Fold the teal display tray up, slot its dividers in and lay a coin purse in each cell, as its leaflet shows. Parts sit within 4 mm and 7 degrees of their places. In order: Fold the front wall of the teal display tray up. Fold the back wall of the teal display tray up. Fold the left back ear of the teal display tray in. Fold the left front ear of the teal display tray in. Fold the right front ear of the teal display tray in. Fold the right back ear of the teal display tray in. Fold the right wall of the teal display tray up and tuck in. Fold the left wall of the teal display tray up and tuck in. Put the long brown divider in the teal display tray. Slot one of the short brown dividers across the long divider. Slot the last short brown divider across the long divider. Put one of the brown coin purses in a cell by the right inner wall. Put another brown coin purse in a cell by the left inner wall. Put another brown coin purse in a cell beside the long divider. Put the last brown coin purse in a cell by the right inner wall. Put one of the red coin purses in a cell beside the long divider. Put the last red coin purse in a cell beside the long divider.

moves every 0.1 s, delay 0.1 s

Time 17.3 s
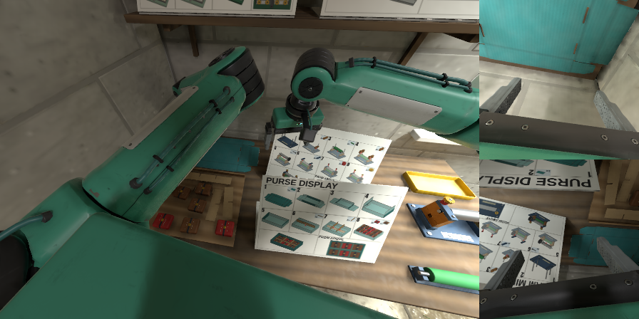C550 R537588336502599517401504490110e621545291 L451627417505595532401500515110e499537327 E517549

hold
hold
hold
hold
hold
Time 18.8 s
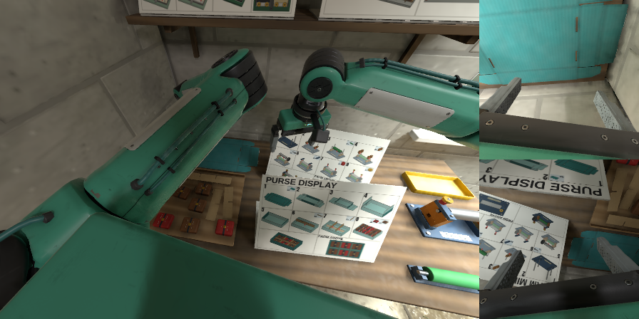C550 R541587335502599516402505482110e625546291 L453630413506596526410494544110e500538330 E517549

R508500497499495499500 L502508488497517505500
R509500497499495499500 L502507488497518505500
R509499496499495499500 L502507487497518505500
R509499496499495499500 L502507488497517505500
R508500497499495499500 L502507488496517504500e501504500
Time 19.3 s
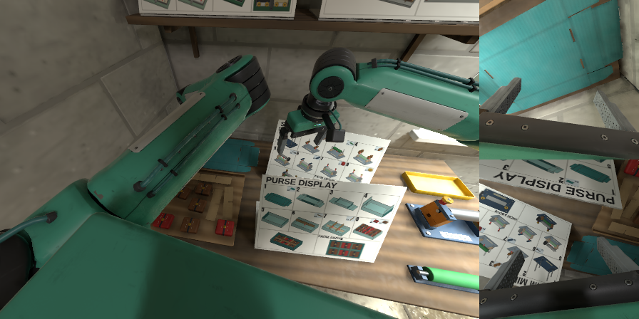C550 R546587334502599514404506473110e628547288 L454634407504598518430490570110e502540328 E517549

R507500498499495499500 L502507489496517503500
R506499498500495499500 L502506489497517502500
R505499498500495499500 L501506489498518502500
R505499498500494499500 L502505489498518502500
R505499498500494499500 L502506489497517502500
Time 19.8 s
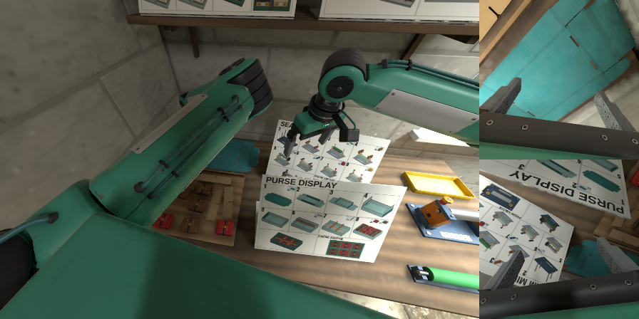C550 R550587333503599514407507463110e631547285 L456638401503599511456491589110e504541328 E517549

R505499498500495499500 L502506489497517502500
R505499498500495499500 L502506489497518501500
R505499498500495500500 L502506489497518501500e499501501
R505499498500495500500 L501507488497517502500
R505499498500494499500 L501506488497517502500e497496502
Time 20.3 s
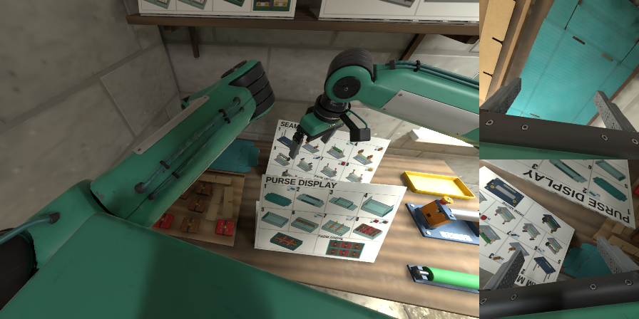C550 R553587332502599514411508454110e633548283 L457642396503600505488496599110e504542327 E517549

R505499498500494499500 L501506489497518502500e494492503
R504499498500495499500 L501505491498516501500
L501503493499510501500
R500499499 L500500497
hold
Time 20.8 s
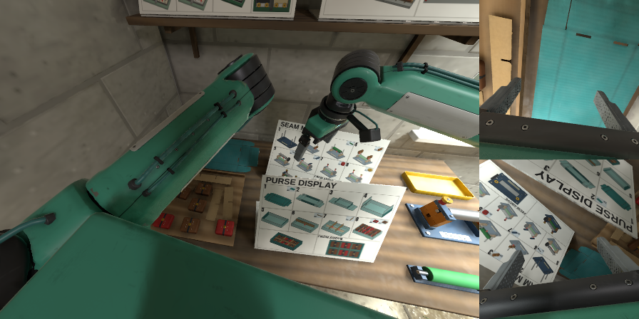C550 R556587332502599514416509447110e635549282 L458645391500600500516500599110e504539327 E517549

hold
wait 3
L499499498
R498499499
hold
R499499499 L499499499
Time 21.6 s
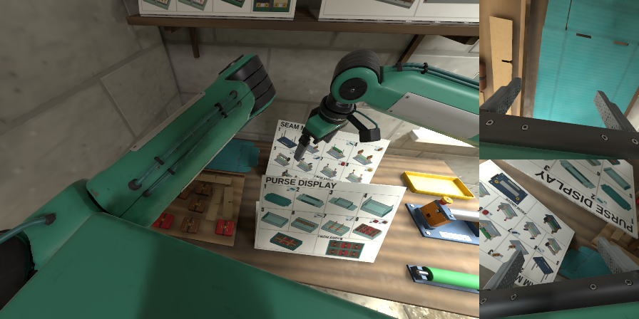C550 R555588332502599514416509447110e635549282 L458645391500600500516500599110e504539327 E517549

hold
L498506500
L496520500
L494532500
L493535501
L494531501e488521512
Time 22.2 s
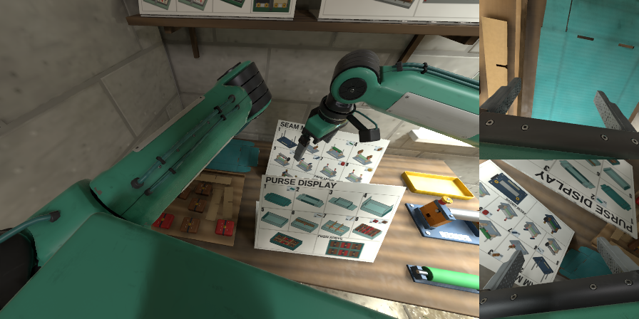C550 R555587332502599514416509447110e635549282 L456653391500600500516500599110e502544330 E517549

L497524500
L499518499
L500516498
L500513498
hold
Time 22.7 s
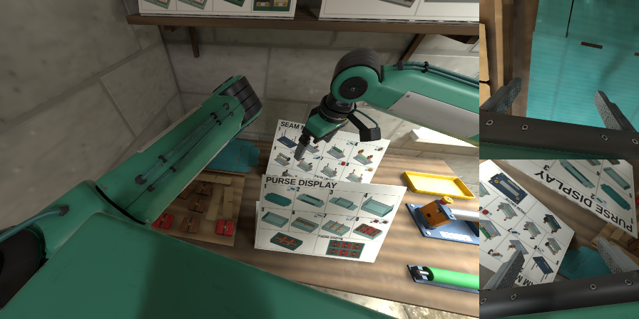C550 R555587332502599514416509447110e635548282 L455665392500600500516500599110e499552333 E517549

hold
L499499499
hold
L499501500
L500503501
L500505501
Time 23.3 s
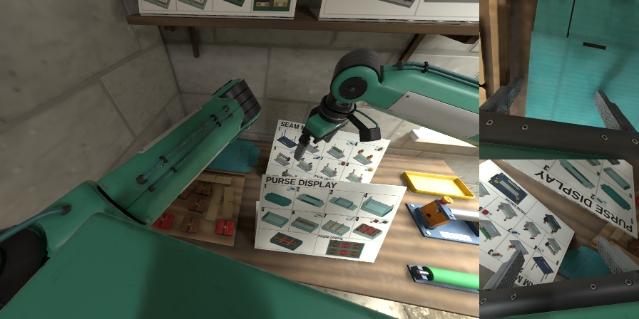C550 R555587332502599514416509447110e635548282 L455667392500600500516500599110e499553333 E517549

L499505500
L499504499
L499503499
L499504499
hold
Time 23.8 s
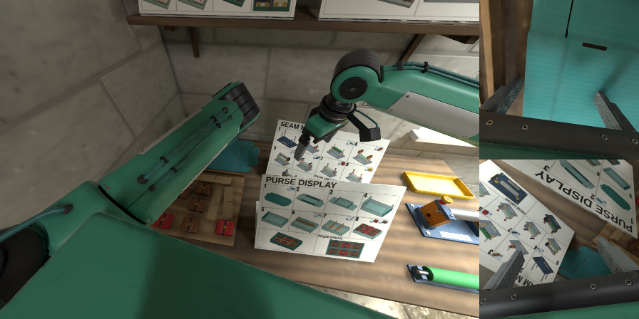C550 R555587332502599514416509447110e635548282 L455669393500600501516499599110e498555334 E517549

hold
L500503499498500500497
hold
hold
L499504498499500500497
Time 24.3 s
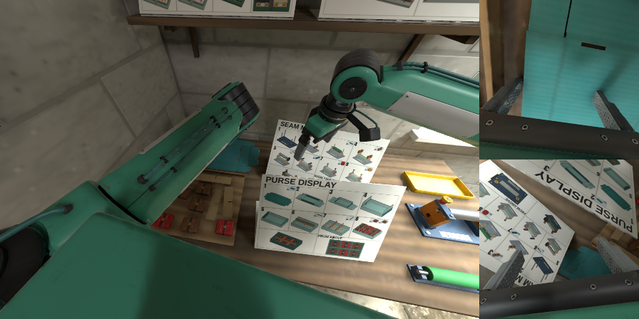C550 R555587332502599514416509447110e635549282 L455670393500600501516499599106e498555334 E517549

hold
L499503497498500500497
hold
L499503498498500500497
hold
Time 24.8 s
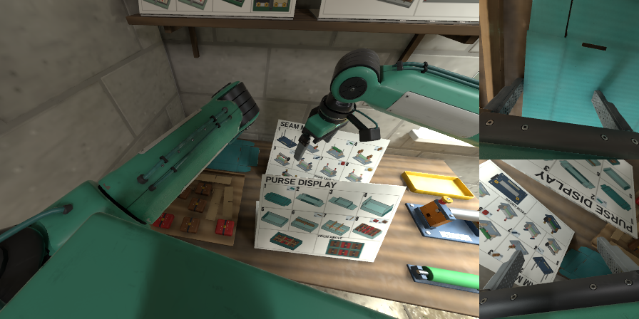C550 R555587332502599514416509447110e635549282 L455670393500600502516498599103e498555334 E517549

L499503498498500500497
hold
L499504499499500500497
hold
hold
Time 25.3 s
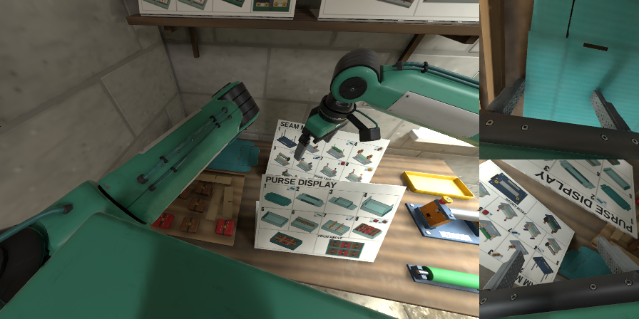C549 R555587332502599514416509447110e635549282 L455670393500600502516498599099e498555334 E517549

hold
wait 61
L500503499498500500500
L500502499495500501500
L500501499493500501500
L500501499492500501497
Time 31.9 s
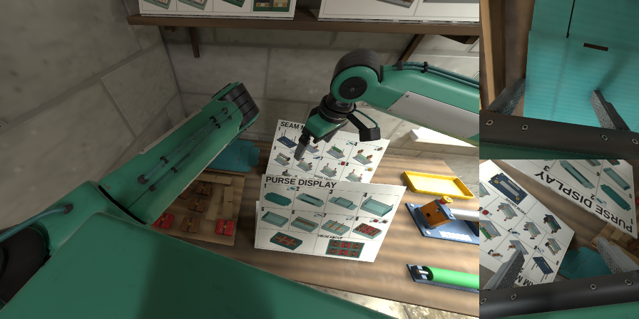C549 R555587332502599514416509447110e635549282 L455669393500600499516501599098e498555335 E517549

L500501499491500501500
L500500498491500501497
L500501498491500501500
L500501498491500501497
L499501498491501501500
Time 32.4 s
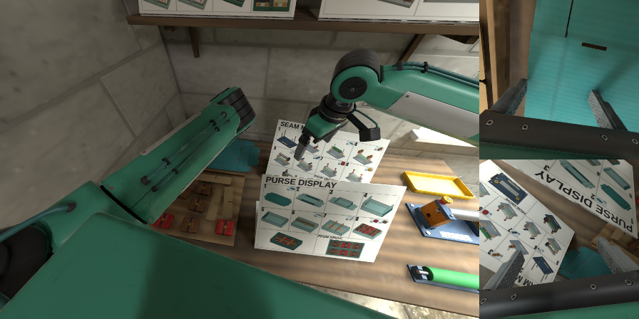C550 R555587332502599514416509447110e635548282 L456668394498599486515514598089e496558336 E517549

L499502497494501501497
hold
L500503496498500500497
hold
L500503496498500500497
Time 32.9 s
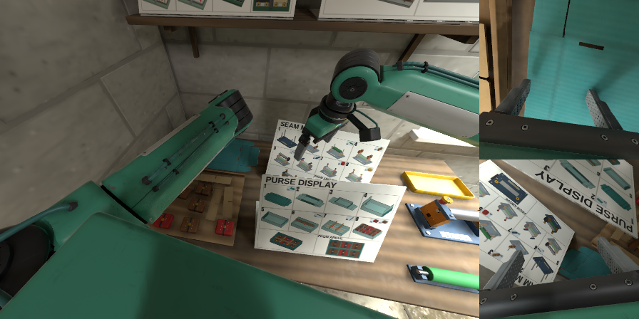C550 R555587332502599514416509447110e635548282 L455667394497598481516519597084e494560336 E517549

hold
L499503496498500500497
hold
L500503496498500500497
hold
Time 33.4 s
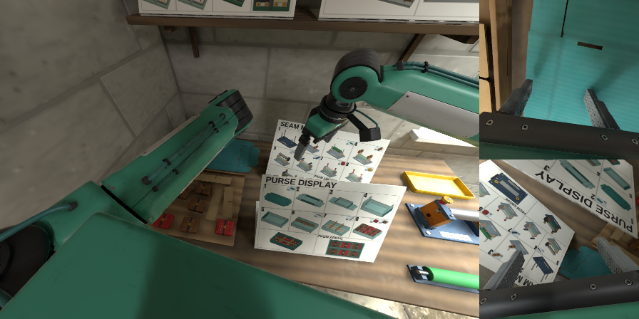C550 R555587332502599514416509447110e635548282 L455667394497598481516519597075e494560336 E517549

L500503497498500500535
L500501497499500500500
L500500498501500500500
L500499499501500499500
L500496499502500499500
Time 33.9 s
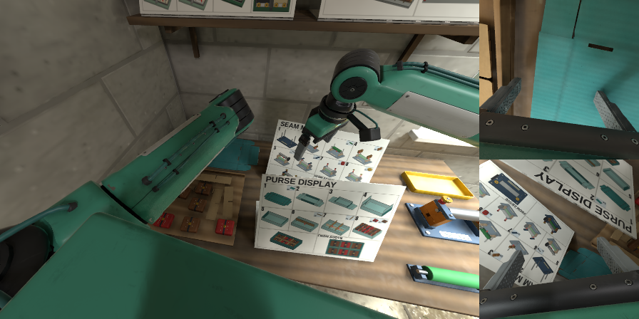C549 R556587332502599514416509447110e635549282 L455667393497598483516517597110e495560336 E517549

L500497498504500499500
L500499496506500499500
L499501496508500499500
L499502497508500499500
L499503498508500499500e500494500
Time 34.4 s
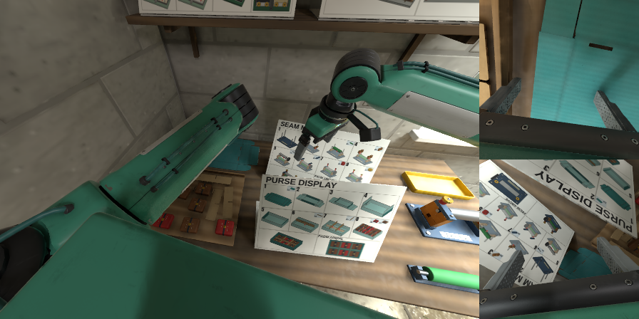C550 R555587332502599514416509447110e635548282 L455666392499600493516507598110e498556334 E517549

L499504499508500499500
L499502498505500499500
hold
L499500499
L499502500
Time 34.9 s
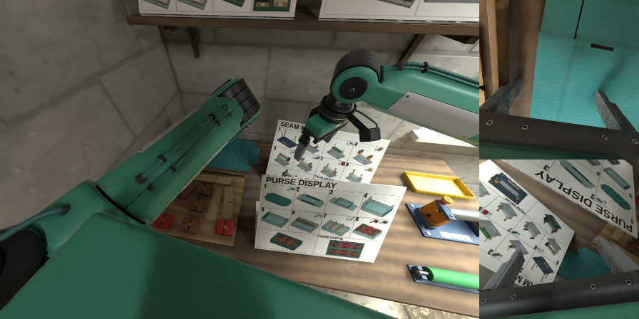C550 R555587332502599514416509447110e635548282 L455668392500600501516499599110e498553334 E517549

L499503499
L500504499
L500504499
L500503499
L499503499
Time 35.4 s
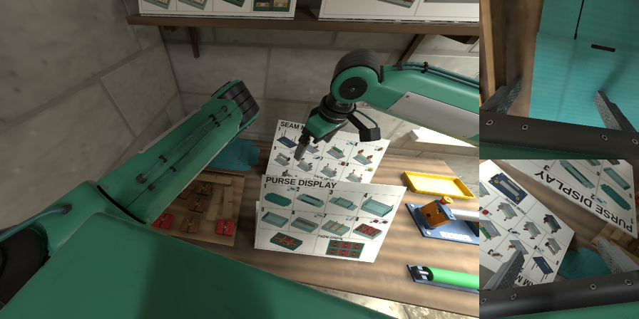C550 R555587332502599514416509447110e635548282 L455670392500600502516498599110e498554334 E517549

L499503499500500500500
hold
hold
L500503498499500500497
hold
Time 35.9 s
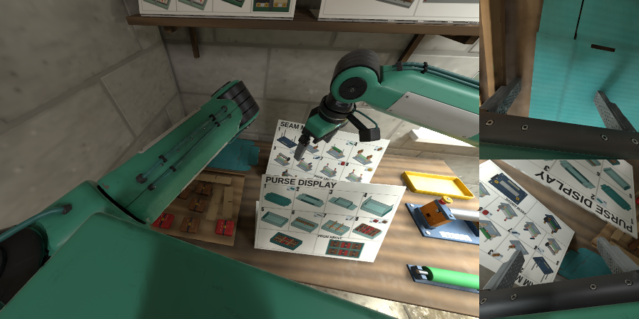C550 R555587332502599514416509447110e635549282 L455670392500600502516498599110e498554334 E517549

L499503498499500500497
hold
L499503498499500500497
hold
L499503497499500500497
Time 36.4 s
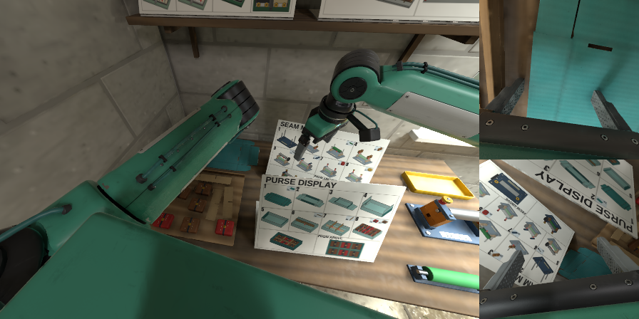C550 R555587332502599514416509447110e635549282 L455670393500600503516497599101e498554334 E517549

hold
L499503497499500500497
hold
hold
hold
L499503497499500500497
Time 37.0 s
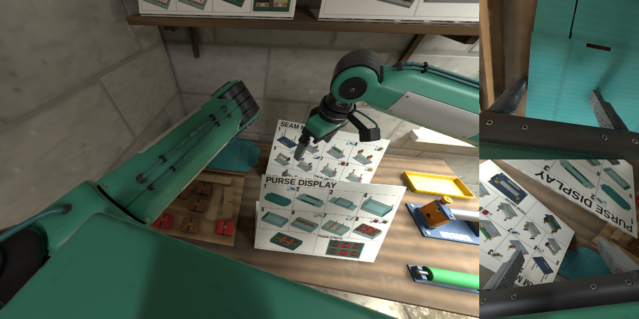C550 R555587332502599514416509447110e635549282 L455670393501600503516497599095e498554334 E517549

hold
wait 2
L499502497497500500500
L499501497496500500500
L499501497495500501503
L499501498495500501500
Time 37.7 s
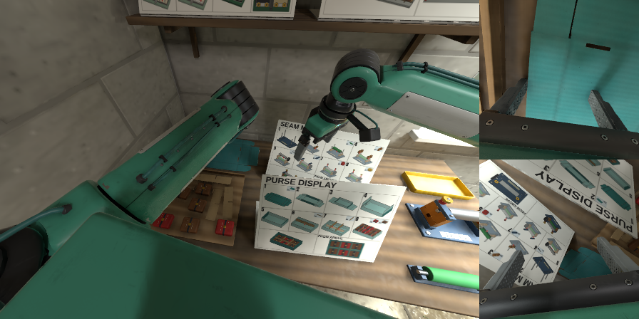C550 R555587332502599514416509447110e635549282 L455669392501600501517499599092e497554334 E517549

L500501499495500501497
hold
L499502498497500500500
hold
hold
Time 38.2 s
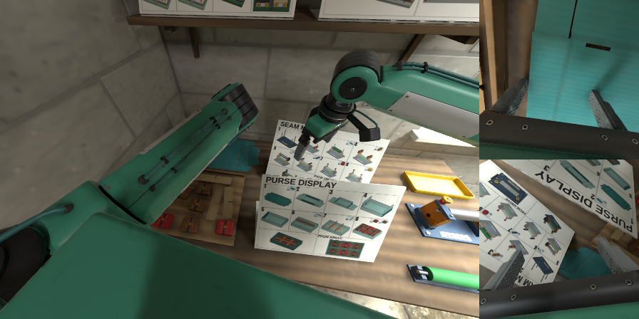C550 R555587332502599514416509447110e635549282 L455669393499600496516504599092e497556335 E517549

hold
L499502498498500500503
L499502498498500500503
L499502498499500500503
L500503498499499500503
L500502498499499501503
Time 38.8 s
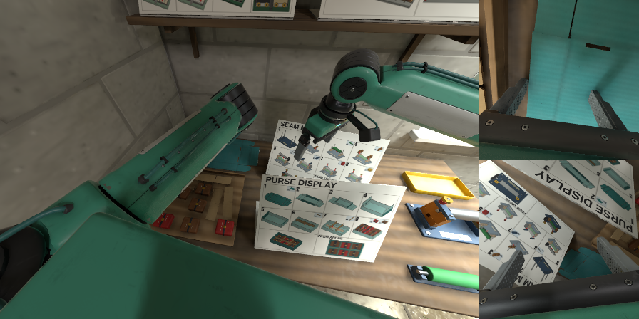C550 R555587332502599514416509447110e635549282 L455669392500600495517505599092e497556335 E517549

L499503498499500501497
hold
hold
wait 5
L499502498498500500509
hold
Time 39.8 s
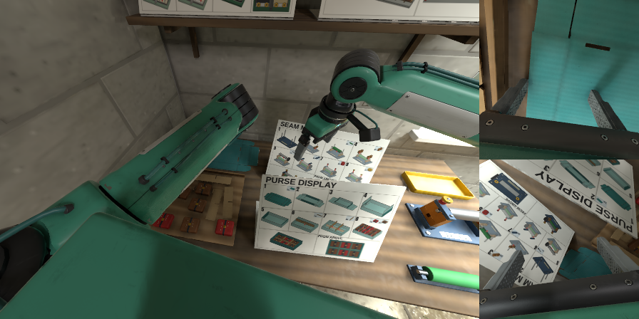C550 R555587332502599514416509447110e635549282 L455669392499600496516504599091e497556334 E517549

hold
hold
hold
hold
L500504498501500499500
L499505498503500499500
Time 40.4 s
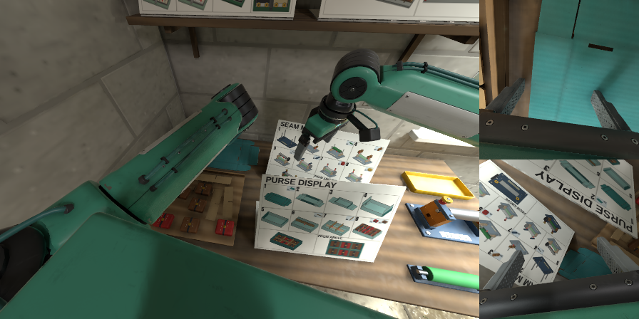C550 R555587332502599514416509447110e635549282 L455669392499600495516505599100e497556335 E517549

L499505498504500499500
L499505498503500500500
L500504498502500500500
hold
hold
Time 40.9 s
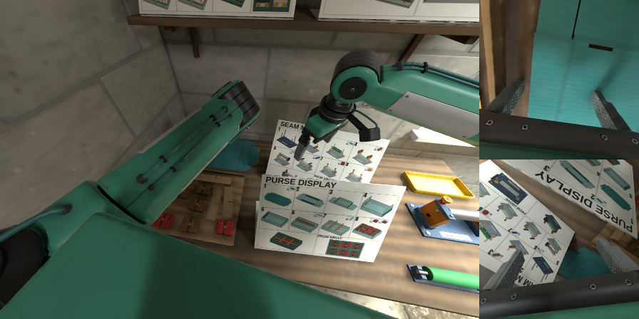C550 R555587332502599514416509447110e635549282 L455670392500600503517497599100e498554334 E517549

L499503498499499500497
hold
L499503498499500500497
hold
L499503498499500500497
hold
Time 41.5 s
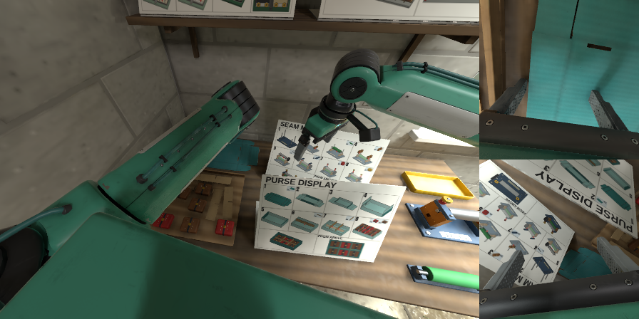C550 R555587332502599514416509447110e635549282 L455670392500600503516497599094e498554334 E517549

L499503497499500500497
hold
L499503498499500500497
hold
L499503499499500500497
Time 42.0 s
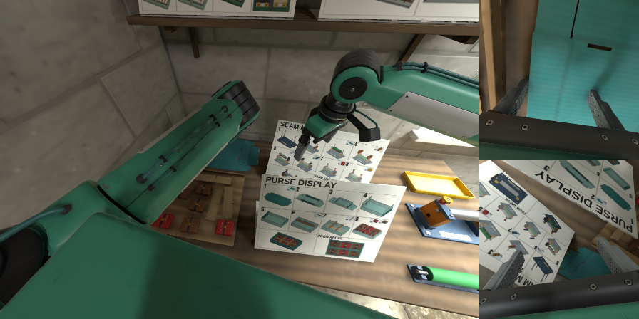C550 R555587332502599514416509447110e635549282 L455670392500600503516497599087e498554334 E517549

hold
L499503499499500500497
hold
L500503499499500500497
hold
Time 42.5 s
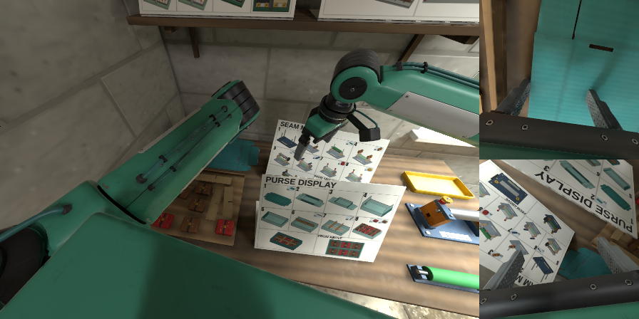C549 R555587332502599514416509447110e635549282 L455670392501600503516497599083e498554334 E517549

L500503500499500500497
hold
hold
hold
L500502500496500500497
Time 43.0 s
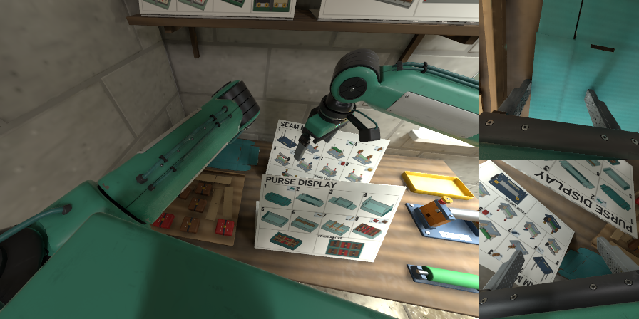C549 R555587332502599514416509447110e635549282 L455670392500600503516497599080e498554334 E517549

L500501500493500501500
L500500500492500501497
L500500499492500501500
L499500499491500501497
L499500499491500501500
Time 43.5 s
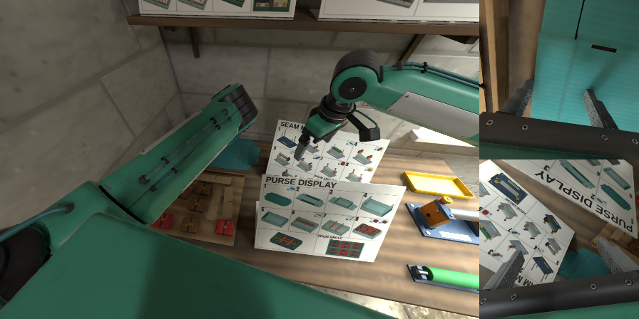C550 R555587332502599514416509447110e635549282 L455669393499600493516507598073e497556335 E517549

L499501498494500501497
hold
L499503497499500500497
hold
L499502497498500500497
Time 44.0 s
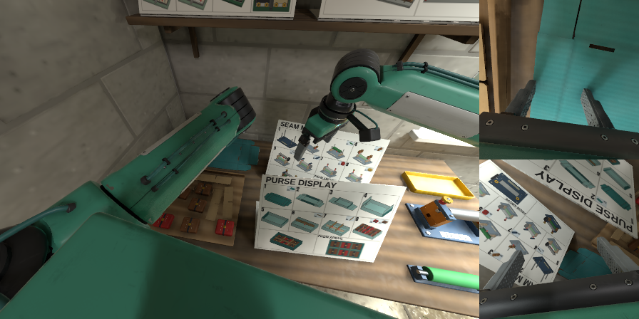C550 R555587332502599514416509447110e635549282 L455668393498599488516512598068e496558335 E517549

L499502497498500500500
L499502497499500500497
hold
L499501497499500500508
L499496498503500499500
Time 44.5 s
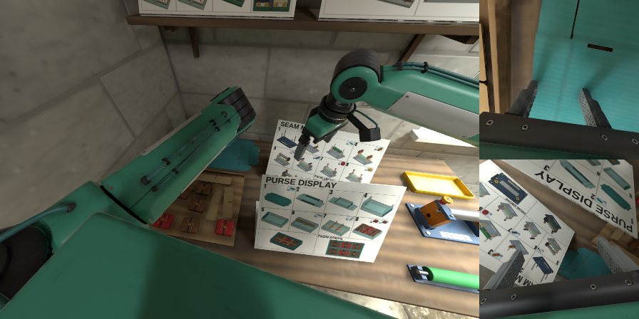C550 R555587332502599514416509447110e635549282 L455668392498599488516512598062e496558335 E517549

L499491500507500499500
L499491501506500499500
hold
hold
hold
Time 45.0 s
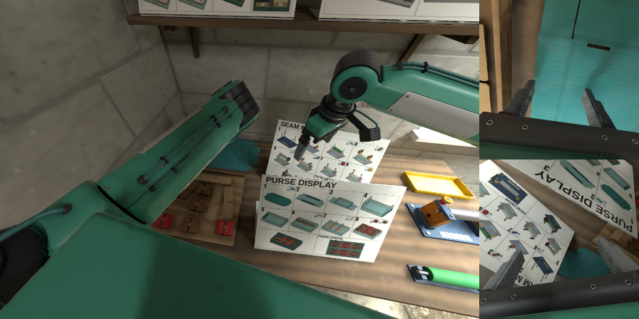C550 R555587332502599514416509447110e635548282 L455666393500600495516505599070e498554334 E517549

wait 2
L501501500502500500540
L502502500505500500500
L503503500506500499500
L502502500505500499500e498497501
L501501500
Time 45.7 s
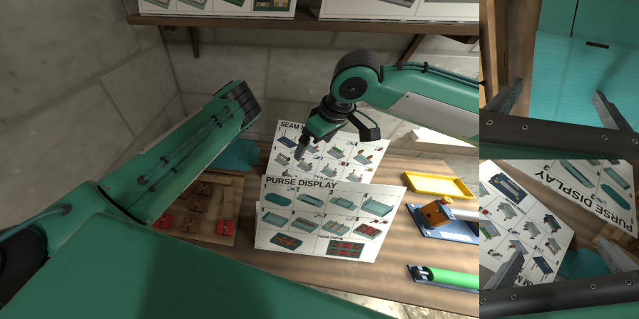C550 R555587332502599514416509447110e635548282 L456667393500600500516500599110e499553333 E517549

L500500500
hold
hold
L499502500
L499505500
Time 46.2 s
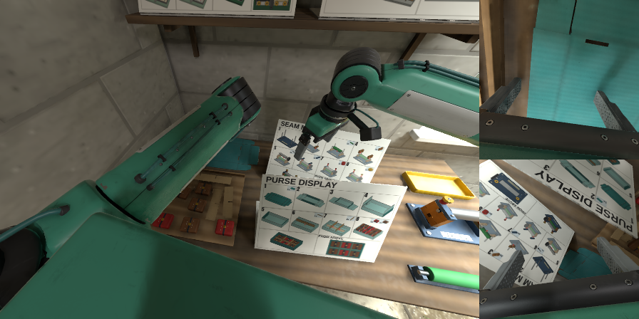C550 R555587332502599514416509447110e635548282 L457667393500600502516498599110e498552333 E517549

L500506501
L500506501
L500504504
L501501507
L501501510
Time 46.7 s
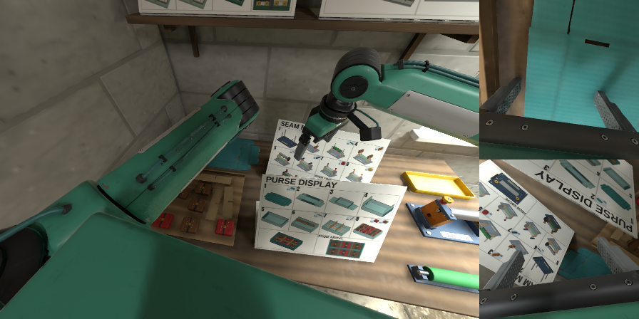C550 R555587332502599514416509447110e635548282 L457669395500600502516498599109e497554334 E517549

L501501510
L501501507500500500500
L501501504
L500501503
L500501503
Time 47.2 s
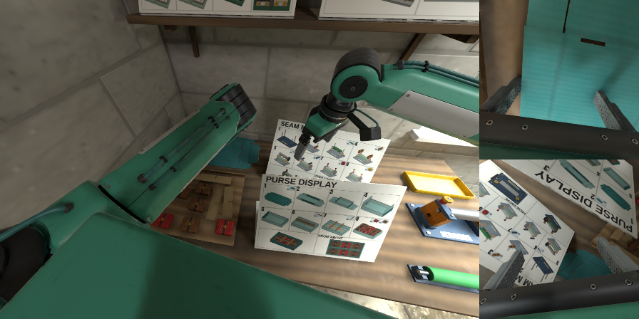C550 R555587332502599514416509447110e635548282 L458669399500600502516497599110e496556335 E517549

L499501502
hold
L499501500
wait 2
L500501501
L500501502
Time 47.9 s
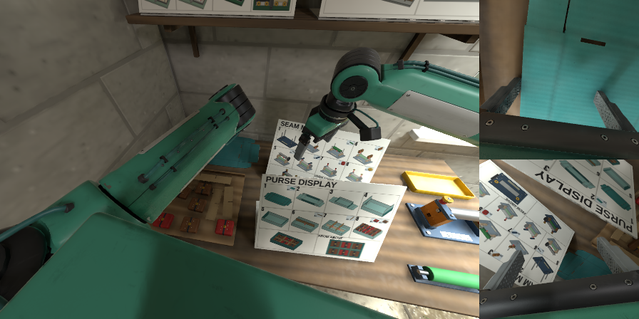C550 R555587332502599514416509447110e635548282 L458669400500600502516498599110e496557336 E517549

L500501503
L500501504
hold
hold
L499500503496500501500
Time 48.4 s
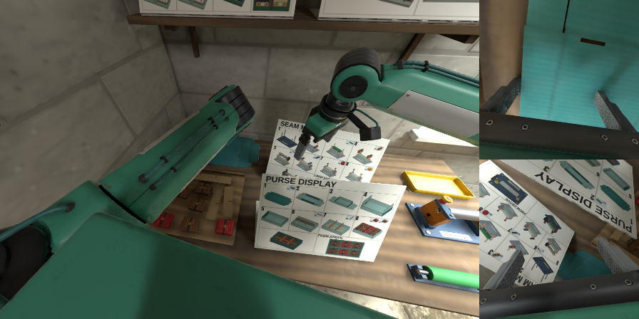C549 R555587333502599514416509447110e635548283 L458669401501600502516498599110e495557336 E517549

L499499502492500501500
L499499502491500501500
L499499502491501501500
L499499502492500502500
L499499503492500502500
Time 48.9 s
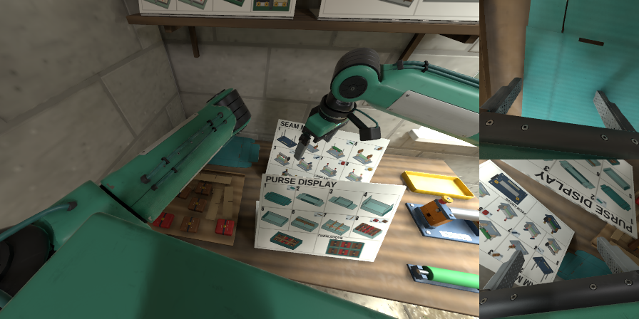C549 R555587333502599514416509447110e635548283 L458667401499599490516510598108e493560338 E517549

L499499503492500501500
L499499503492500501500
L500499503492500501500
L500499504492500501500
L500500505493500501500
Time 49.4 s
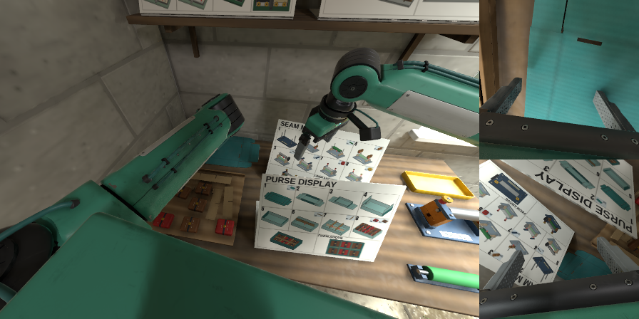C549 R556587333502599514416509447110e635548283 L458665402497597476516524596108e489564340 E517549

L500500505494500501500
L500501504496500501500
L500503503
hold
hold
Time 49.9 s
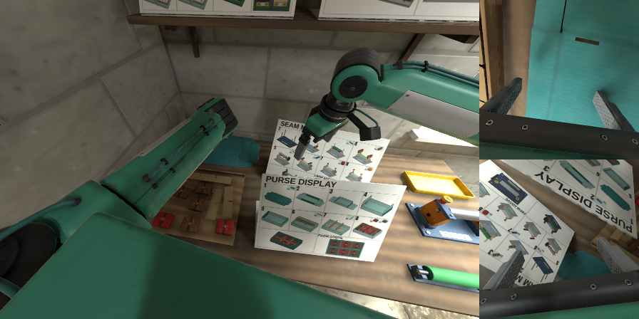C549 R556587333502599514416509447110e635548283 L458664403495595469516531594108e485568342 E517549

L500501501
L499499500
L499497499
L499497497501500500500
L499499495507500499500
L499502493513500497500
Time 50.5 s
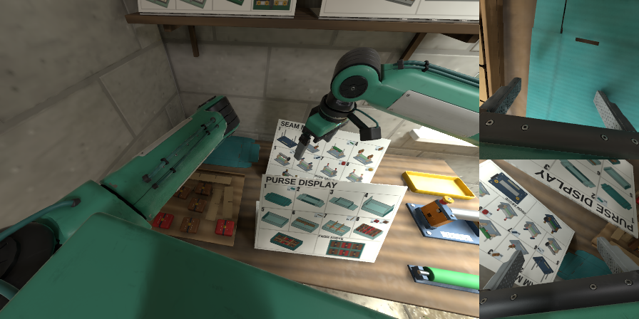C550 R555587332502599513416509447110e635548281 L458664402495595470516530594110e486566340 E517549

L499503492516500497500
Re500502501 L499504493516500498500e514482492
Re500498500 L499505494516500498500
L498505494515500498500
L498505495509500499500
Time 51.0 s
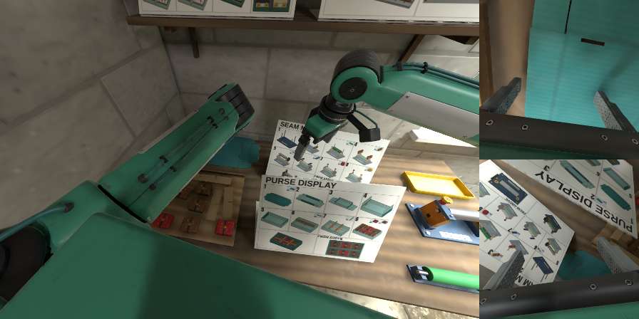C550 R555587332502599514416509447110e635548282 L458667399500600499516501599110e495556336 E517549

L499504498
L500506500
L500506500
L499502502
L500501503
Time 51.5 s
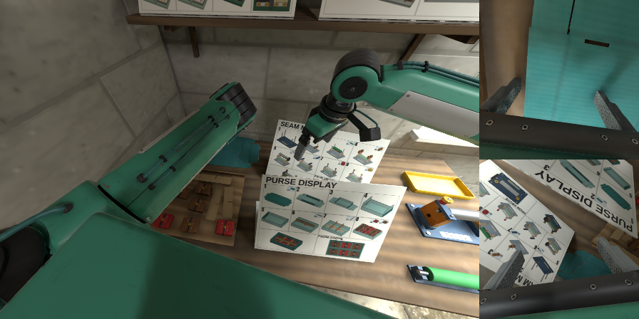C550 R555587332502599514416509447110e635548282 L458670399500600503516497599110e496556335 E517549

L500500504
L500500505
hold
hold
L500500501
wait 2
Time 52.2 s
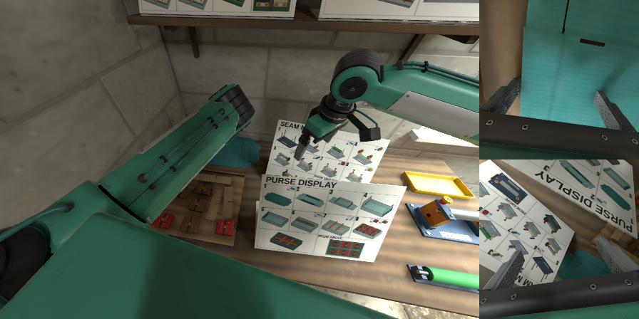C550 R555587332502599514416509447110e635548282 L458670400500600503516497599110e496557336 E517549

L500498501
L500496501
L500494501
L500494501
hold
L500497501
